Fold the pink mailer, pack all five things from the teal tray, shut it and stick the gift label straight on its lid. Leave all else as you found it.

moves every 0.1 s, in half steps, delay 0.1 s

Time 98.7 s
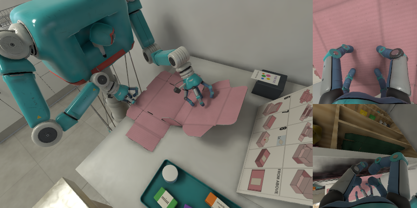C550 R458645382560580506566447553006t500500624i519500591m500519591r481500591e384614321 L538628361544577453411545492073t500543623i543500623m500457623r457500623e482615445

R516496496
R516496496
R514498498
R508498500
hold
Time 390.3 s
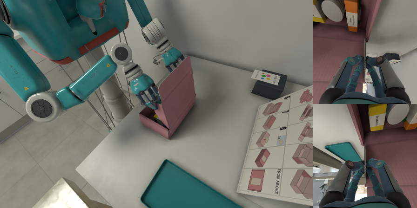C550 R489605338544580459589455508001t500494622i508500622m500508622r494500623e404582327 L519605380551580470482545588001t500507622i507500622m500493623r493500622e483593461

Rt499523482i471498476m497468473r536499465
Rt499523482i471498476m497468473r536498465
R496500504497498497500t499523482i471498476m497468473r536498465 L496502504499502496500
R490504509492498491500t499523481i471498476m497468473r536498464 L490508507493502490500
R485508513489500485500t499523481i471498476m497468473r536498464 L485512511491500487500
R485508513488500484500t499523482i471498476m497468473r536498464 L484514512491500484500
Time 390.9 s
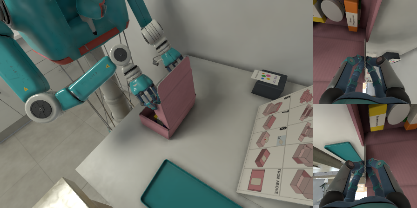C550 R488606339547576456587451509001t500494622i508500622m500508622r494500623e401584328 L518606380555577467484549586001t500507622i507500622m500493623r492500622e481594465

R487508512488498487500t499523482i471498476m497468473r536498464 L487514512491500484500
R487510512488498487500t499523482i471498476m497468473r536498464 L487514512489500485500
R487512512488498484500t499523481i471498476m497468473r536498464 L487514512491500484500
R485512511488500484500t499523481i471498476m497468473r536498464 L487516512491500484500
R485512511488498487500t499523481i471498476m497468473r536498463 L488516511489502483500
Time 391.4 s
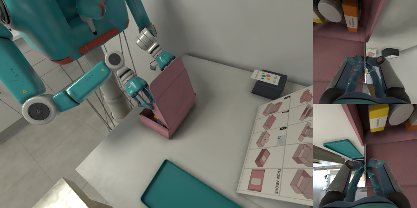C550 R485609341557565450580441514001t500494622i508500622m500508622r494500623e395587328 L515609383564566461491558581001t500507622i507500622m500493623r493500622e477597472

R485512511488498487500t499523481i471498476m497468473r536498463 L490518509489502483500
R485512511487498485500t499523481i471498476m497468473r536498463 L488518508491502484500
R487514509487498485500t499523481i471498476m497469473r536498463 L488520508491502484500
R490514509487498485500t499523481i471498476m497469473r536498463e486504499 L491520508491502484500
R491514508488498487500t499523482i471498477m497469473r536498463e489504499 L491520508492502483500
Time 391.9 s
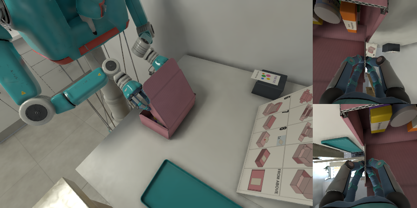C550 R481613343566551444571433522001t500494622i508500622m500508622r494500623e388590330 L512613385573551454501566575001t500507622i507500622m500493623r492500622e473598481

R493514507486496488500t499523482i471498477m497469473r536498463 L493520507492502483500
R490514507485498487500t499523482i471498477m497469473r536498463 L494520508492502483500
R491516505487498485500t499523482i471498477m497469474r536498463 L494522508492502483500
R494516505488498487500t499523482i472498477m497469474r536498463 L494522508492502483500
R496512504491498490500t499523482i472498477m497469474r536498463 L494518505495502488500
